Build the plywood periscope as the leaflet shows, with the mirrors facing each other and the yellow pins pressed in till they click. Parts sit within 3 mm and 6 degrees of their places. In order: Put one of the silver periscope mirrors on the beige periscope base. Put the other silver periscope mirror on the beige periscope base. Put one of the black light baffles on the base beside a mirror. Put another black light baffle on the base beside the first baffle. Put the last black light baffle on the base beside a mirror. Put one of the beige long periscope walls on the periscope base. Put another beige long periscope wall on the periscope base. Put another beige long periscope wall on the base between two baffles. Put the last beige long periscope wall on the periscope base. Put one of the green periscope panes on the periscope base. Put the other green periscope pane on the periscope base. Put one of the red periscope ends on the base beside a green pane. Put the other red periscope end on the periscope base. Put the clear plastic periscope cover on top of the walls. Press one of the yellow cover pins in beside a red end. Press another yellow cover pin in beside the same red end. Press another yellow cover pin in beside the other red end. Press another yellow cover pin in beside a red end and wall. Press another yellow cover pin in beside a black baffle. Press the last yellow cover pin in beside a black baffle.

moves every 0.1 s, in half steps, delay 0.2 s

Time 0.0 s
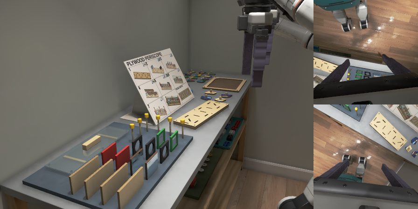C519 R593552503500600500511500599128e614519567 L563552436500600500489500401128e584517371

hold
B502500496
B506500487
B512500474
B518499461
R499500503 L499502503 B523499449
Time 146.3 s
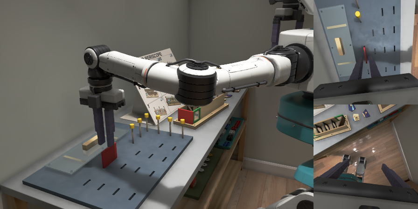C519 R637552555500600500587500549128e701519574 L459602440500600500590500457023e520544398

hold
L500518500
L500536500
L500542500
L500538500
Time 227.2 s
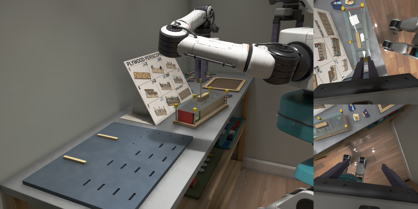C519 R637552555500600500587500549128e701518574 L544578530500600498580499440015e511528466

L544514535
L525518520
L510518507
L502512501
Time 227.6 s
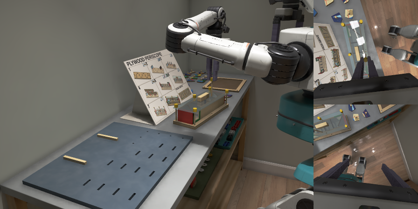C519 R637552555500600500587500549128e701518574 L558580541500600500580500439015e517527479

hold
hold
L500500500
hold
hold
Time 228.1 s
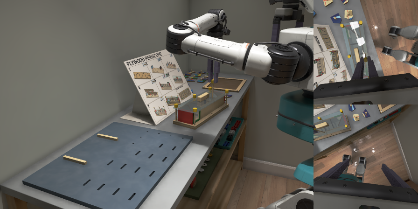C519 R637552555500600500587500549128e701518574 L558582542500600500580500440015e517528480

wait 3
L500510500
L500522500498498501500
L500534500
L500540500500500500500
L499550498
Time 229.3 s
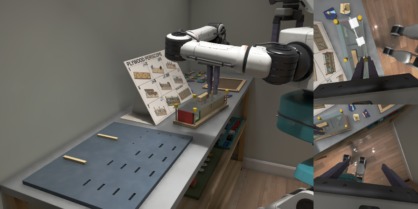C519 R637552555500600500587500549128e701518574 L558596542500600499580499440015e516535480

L500522500
L500520500
L500522500
hold
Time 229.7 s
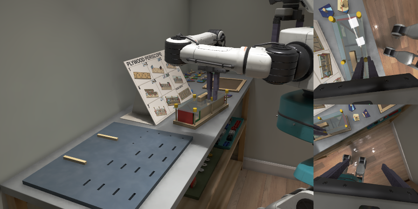C519 R637552554500600500587500549128e701518574 L558602542500600499580500440015e516538480

L500512500
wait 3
L500502500
L500494500
hold
L500494500
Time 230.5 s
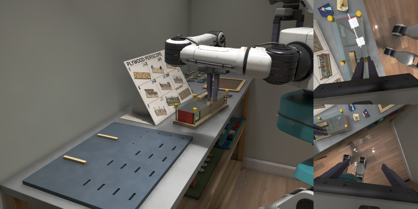C519 R637552555500600500587500549128e701518574 L558603542500600500580500440015e516539480

hold
hold
hold
hold
hold
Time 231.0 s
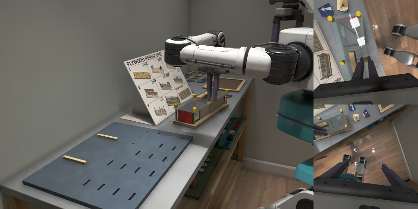C519 R637552555500600500587500549128e701518574 L558603542500600499580499440015e516538480

L499500498
L499504498
hold
L500502500498500501514
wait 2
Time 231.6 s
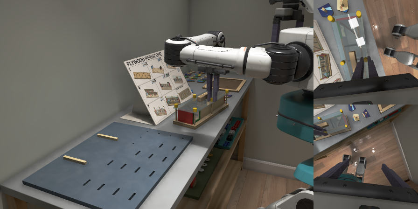C519 R637552555500600500587500549128e701518574 L558603542500600500580499440015e516539480

hold
hold
hold
L500482500
L500462500
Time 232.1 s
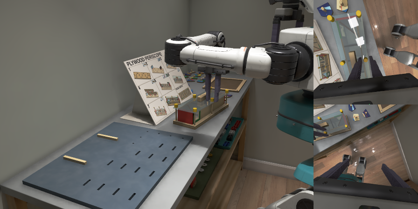C519 R637552555500600500587500549128e701518574 L558603542500600499580499440029e516539481

L500442500e504466501
L500430500
L500424500
L500426500
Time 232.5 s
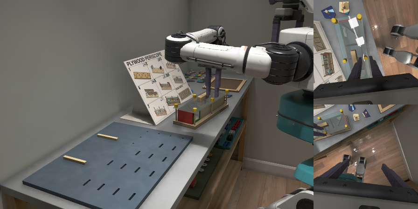C519 R637552555500600500587500549128e701518574 L558596542500600499580499440029e516535480

L500438500
L500456500
L500476500
hold
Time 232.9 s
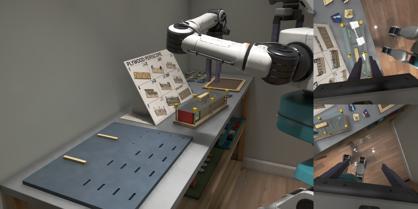C519 R637552555500600500587500549128e701518574 L558582542500600499580499440029e518528481

hold
hold
hold
hold
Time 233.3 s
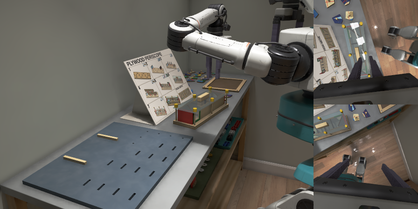C519 R637552555500600500587500549128e701518574 L558577542500600499580499440029e518526481

hold
hold
hold
hold
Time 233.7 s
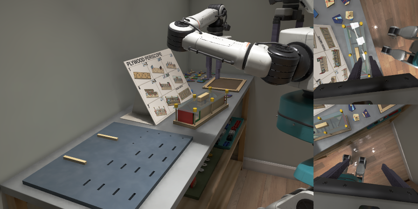C519 R637552555500600500587500549128e701518574 L558577542500600499580499440029e518526481

hold
hold
hold
hold
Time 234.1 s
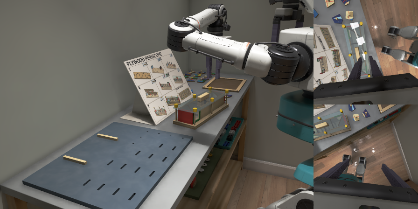C519 R637552555500600500587500549128e701518574 L558577542500600499580499440029e518526481

done
